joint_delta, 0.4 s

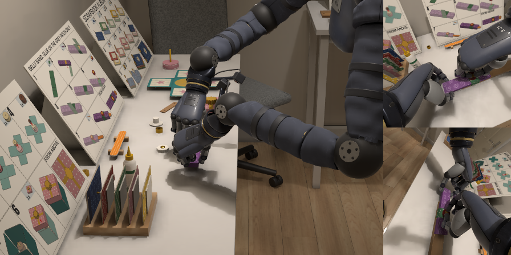R joints 42 27 -73 93 55 -48 -17, 463 8 30, 7 -1 -100, 26 97 1, 0, tips 17 37 106, 18 57 107, 6 43 74, -10 40 66, -22 39 60. L joints 7 29 -36 108 20 -54 51, 460 85 29, -4 -43 -90, -100 0 4, 16, tips 15 -26 124, 15 -69 125, 6 -45 63, -10 -43 56, -22 -42 51. Torso joints 763. Camera 341 1471 740, 8 -91 -41, -100 -7 -3

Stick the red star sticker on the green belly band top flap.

R498498497492498502497504t500497503i499505505m500501500r500500500l500500500 L501500500499502500499485t500491498i501508498m500501500r500500500l501501501
